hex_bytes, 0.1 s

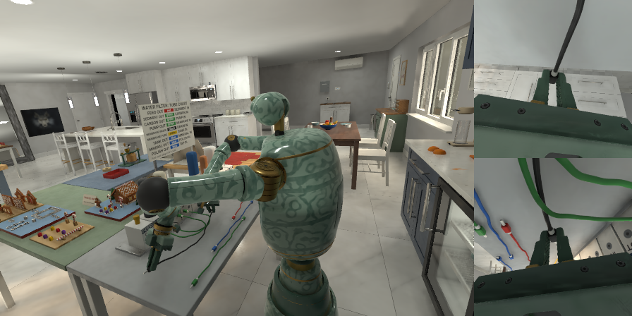R -184 578 1065, 3 87 50, -100 -1 8, 13. L -364 577 679, -33 86 -38, 76 0 -65, 13. Base. Camera 654, -2 27 96, 100 8 0

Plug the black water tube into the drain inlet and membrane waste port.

7977FD78479F7F1737FFF80D7CA73C8748038AEFFF800800800
